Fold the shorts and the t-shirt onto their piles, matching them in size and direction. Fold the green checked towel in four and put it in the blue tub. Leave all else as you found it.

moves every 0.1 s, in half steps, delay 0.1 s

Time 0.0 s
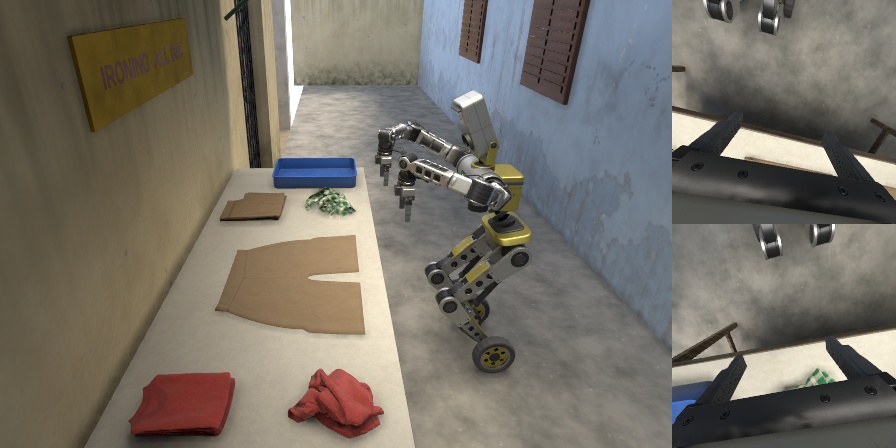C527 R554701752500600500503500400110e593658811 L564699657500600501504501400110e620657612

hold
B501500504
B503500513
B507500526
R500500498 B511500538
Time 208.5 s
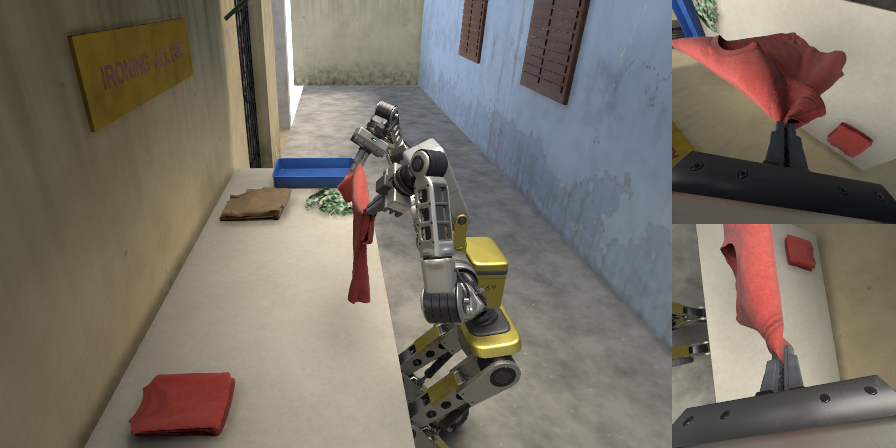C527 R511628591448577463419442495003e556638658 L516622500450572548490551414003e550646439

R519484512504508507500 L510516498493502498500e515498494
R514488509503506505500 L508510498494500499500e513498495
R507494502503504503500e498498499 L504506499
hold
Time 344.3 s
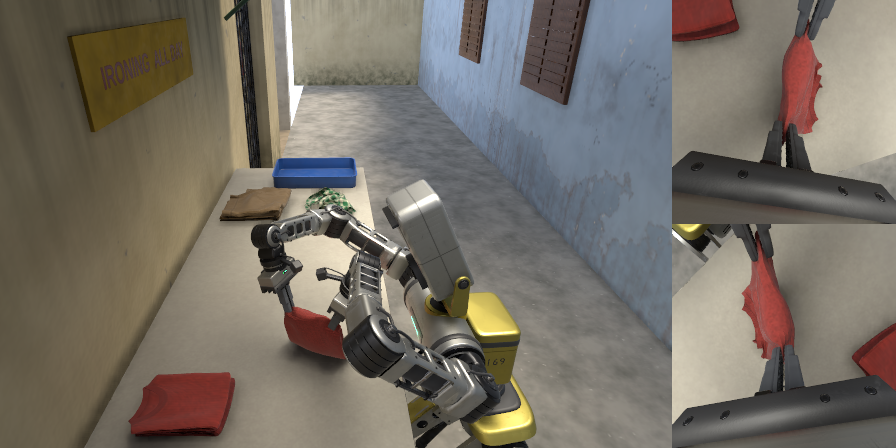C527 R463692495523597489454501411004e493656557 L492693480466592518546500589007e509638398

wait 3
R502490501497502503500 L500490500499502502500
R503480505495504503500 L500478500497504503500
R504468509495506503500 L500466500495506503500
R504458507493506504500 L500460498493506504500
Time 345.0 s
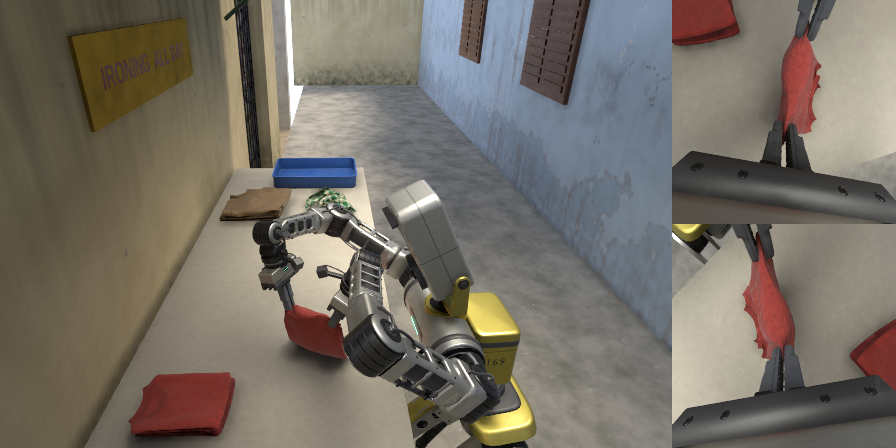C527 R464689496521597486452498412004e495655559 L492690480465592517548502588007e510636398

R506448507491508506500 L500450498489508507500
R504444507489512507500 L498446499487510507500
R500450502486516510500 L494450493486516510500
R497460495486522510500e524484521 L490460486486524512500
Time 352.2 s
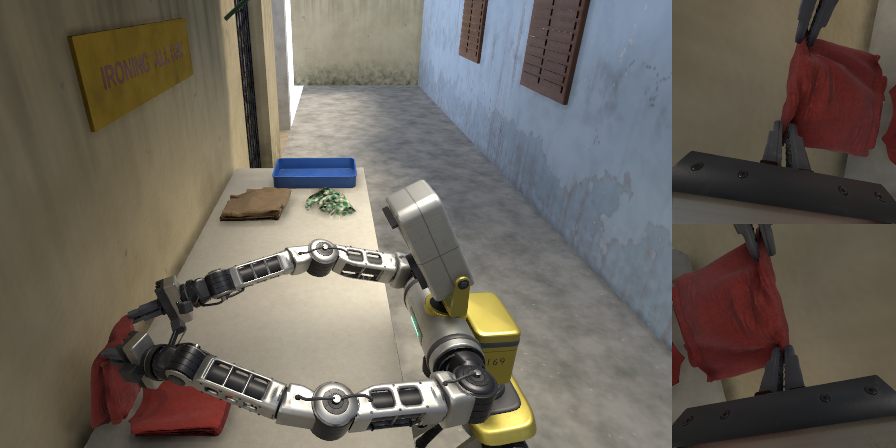C527 R371673463407524472475403499004e483666517 L372672431410522538524597500007e491677399

R502498500500500502500
L500500500500498500500
L500500498
hold
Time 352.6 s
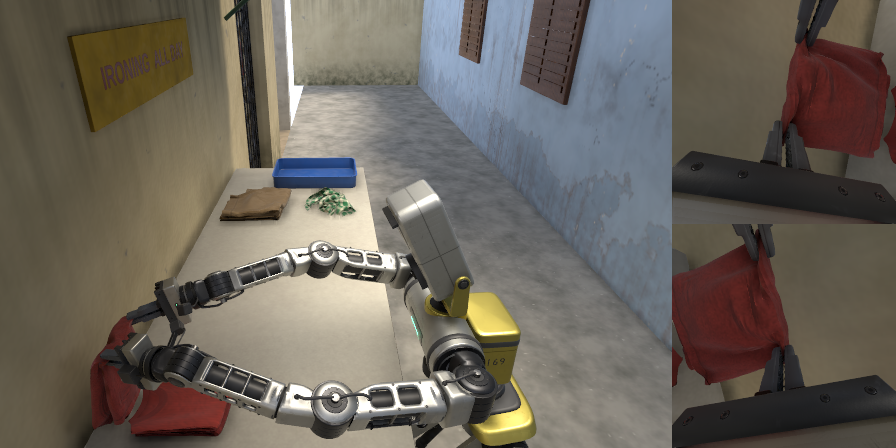C527 R371673463407523472476403499004e483666517 L372672431410522537524597501007e490677399

hold
hold
hold
hold
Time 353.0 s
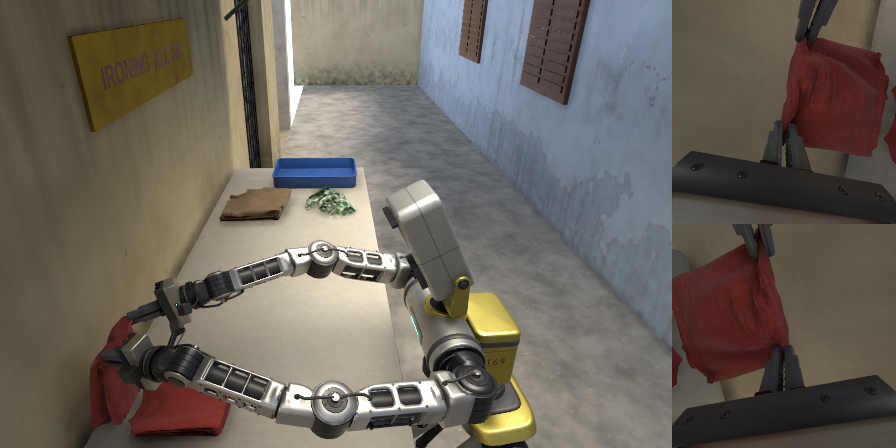C527 R371673463407523472476403499004e483666517 L372672431410522537524597501007e491677399

hold
hold
hold
hold
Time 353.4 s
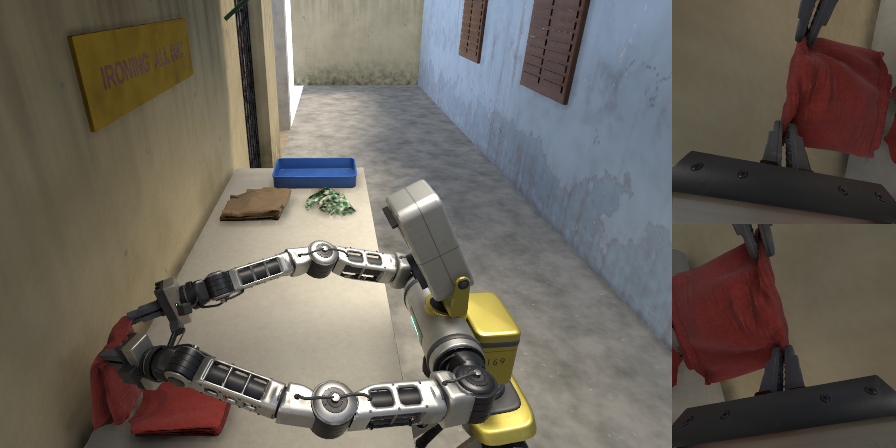C527 R371673463407523472476403499004e483666517 L372672431410522537524597501007e491677399

hold
hold
hold
hold
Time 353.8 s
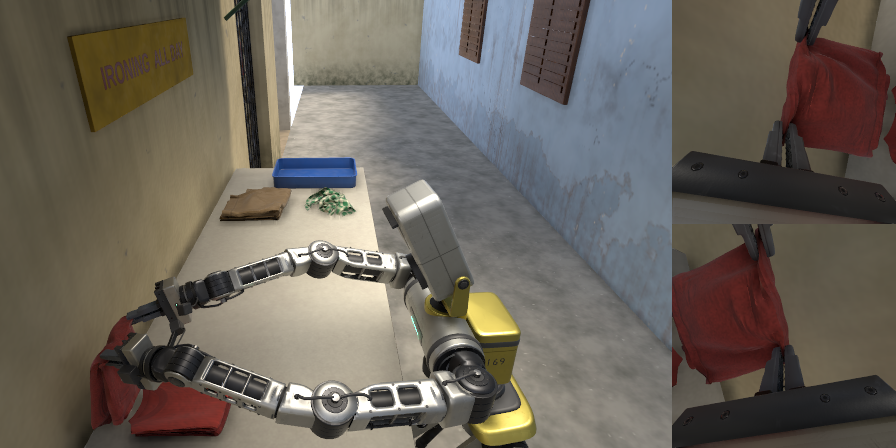C527 R371673463407523472476403499004e483666517 L372672431410522537524597501007e491677399

hold
hold
hold
hold
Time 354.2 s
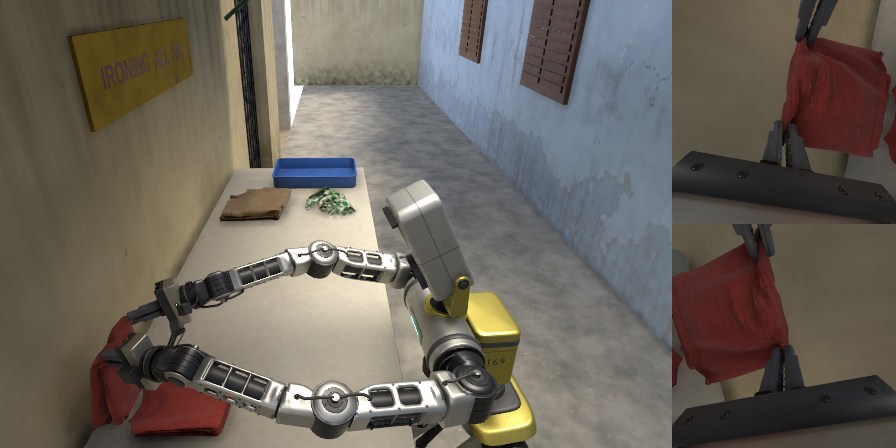C527 R371673463407523472476403499004e483666517 L372672431410522537524597501007e491677399

hold
hold
hold
R500508500 L502508500
R500516500 L502516500
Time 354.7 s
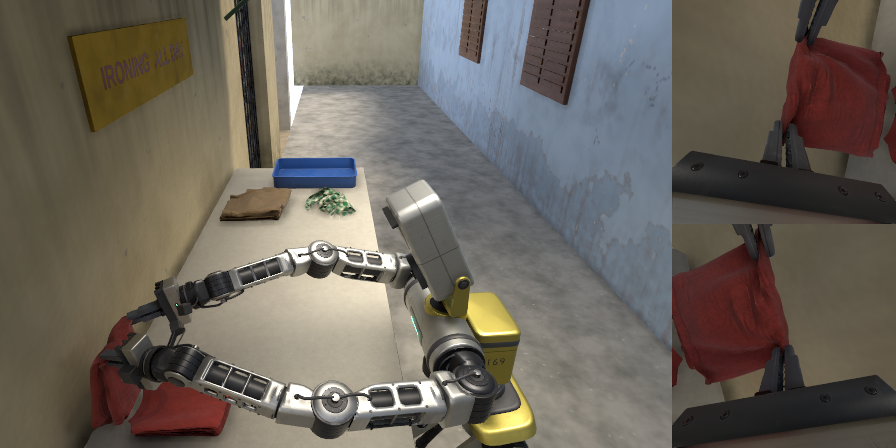C527 R371673463407523472476403499004e483666517 L372673431410522537524597501007e491678399

R502524501 L504524499
R507528502500498500500 L508528500
R516530500500498498500 L516530500500498500500
R525530500500498498500 L527530502500498498500
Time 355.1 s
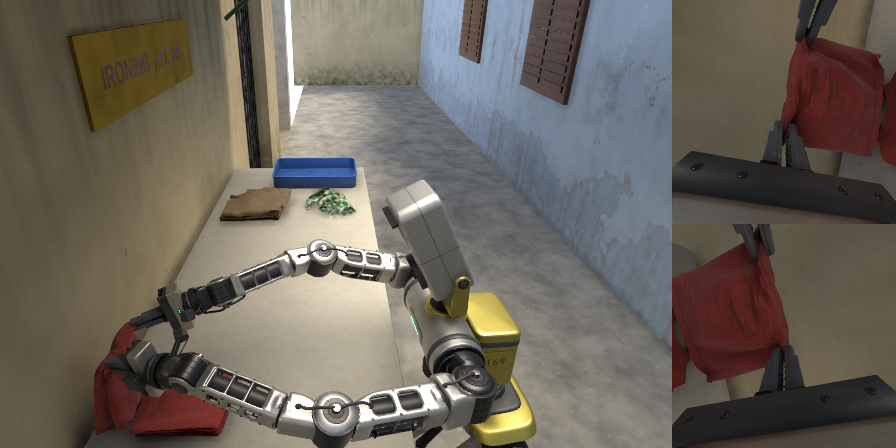C527 R372679463407523472476403499004e483666519 L373678431410522537524597501007e491680395

R533522502500498498500 L535522500
R537518501e505482536 L539518501501500498500e523490449
R539514501501500496500e508482531 L542516502501500496500e522490454
R540514503e506486532 L541516500
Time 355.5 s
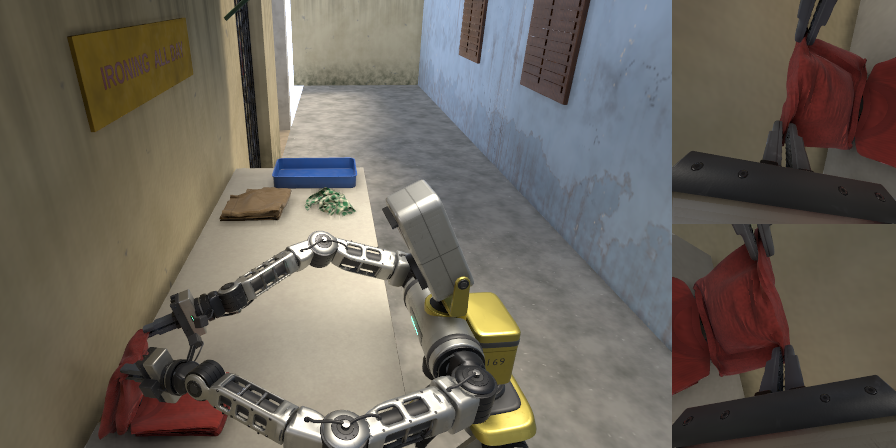C527 R381684463408525471474403499004e484663529 L382683431410524536526596501007e497680382

R540514503499500496500 L539514501501500496500
R539516501499500496500 L540516503
R539516501501500496500 L540516503499500496500
R539518501501500496500 L539520501499500496500
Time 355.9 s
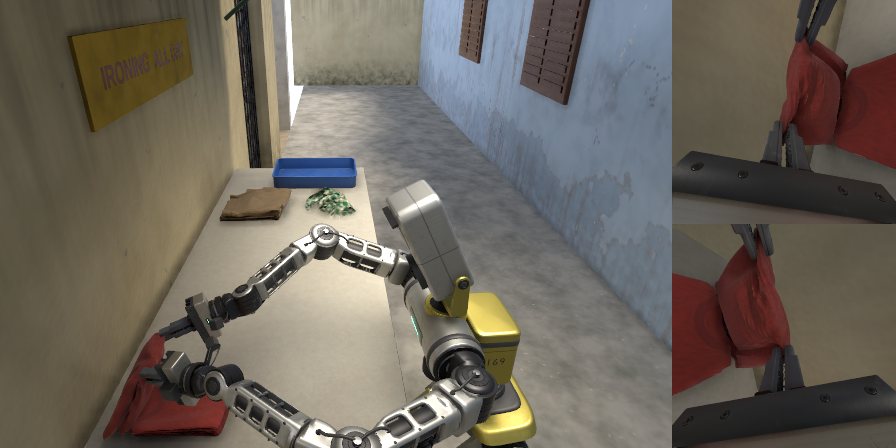C527 R389687464408527471472404499004e484662534 L390686431410526536528596501007e500681376

R537520501501500494500 L537522501501500496500
R535522500 L535524502501500494500
R531522501499500496500 L531522501
R527522502499500496500 L527522502501500496500
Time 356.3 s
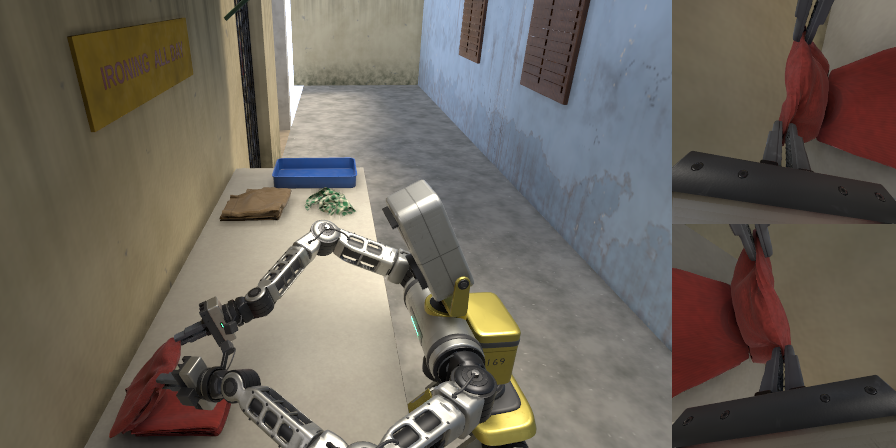C527 R398692464409531471468405499004e485661540 L399692432411530536532595501007e505684369

R521518501501500496500 L521518501
R516514500 L515510501
L508506500500500498500
hold
